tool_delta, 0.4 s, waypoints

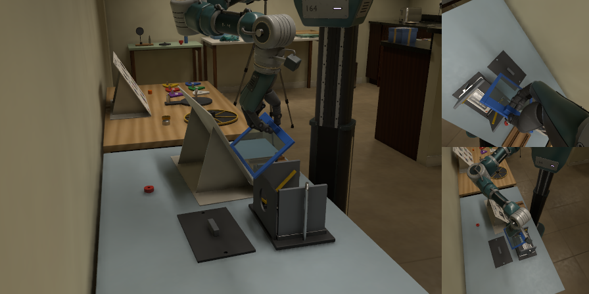R 114 301 1002, 44 83 35, -84 52 -17, 9, tips 15 34 124, 24 57 126, 6 58 125, -10 42 56, -22 42 51. Base. Camera 575, -1 33 94, 100 2 0

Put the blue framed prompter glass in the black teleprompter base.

R517427556503493492491t503521492i498488495m500491495r500500500l500500500 B500500500
